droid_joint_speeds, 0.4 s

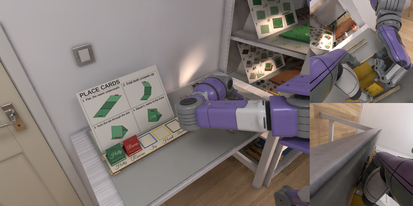R joints 31 45 -56 128 -9 -24 -42, 393 -16 820, 92 15 -36, -19 98 -8, 0, tips 22 44 81, 18 42 122, 6 44 74, -10 40 66. L joints 100 34 -91 108 84 -52 -19, 419 -18 857, 0 5 -100, 0 100 5, 66, tips 16 -9 126, 21 -88 126, 4 -92 125, -12 -89 122. Torso joints 412. Base. Camera -77 703 1531, 71 -40 -58, -54 -84 -9

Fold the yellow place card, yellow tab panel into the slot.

[0.00, 0.00, 0.00, 0.00, 0.00, 0.00, 0.00, 1.00, 0.000, 0.000, 0.000, 0.000, 0.000, 0.000, 0.000, 0.000, 0.000, 0.000, 0.000, 0.000, -0.01, 0.00, -0.01, 0.00, -0.01, 0.01, 0.00, 0.39, 0.000, -0.008, -0.001, 0.000, 0.003, -0.001, 0.000, 0.007, 0.000, 0.000, 0.006, 0.000, 0.000, 0.000, 0.000, 0.000]
